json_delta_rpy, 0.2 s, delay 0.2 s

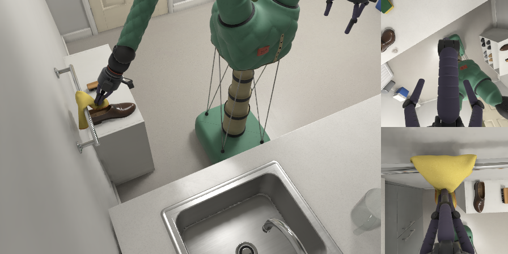R 171 -826 1121, 0 -60 -80, -87 -40 30, 4. L 485 -16 1447, 0 0 -100, 0 -100 0, 102. Camera 1057 -819 2082, -52 23 -82, 42 91 -1

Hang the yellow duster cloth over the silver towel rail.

{"right": {"position": {"x": -0.3, "y": -6.9, "z": -7.6}, "rotation": {"roll": 0.5, "pitch": 0.2, "yaw": 0.0}, "grip": 0.00}, "left": {"position": {"x": 0.0, "y": -0.3, "z": 0.0}}}
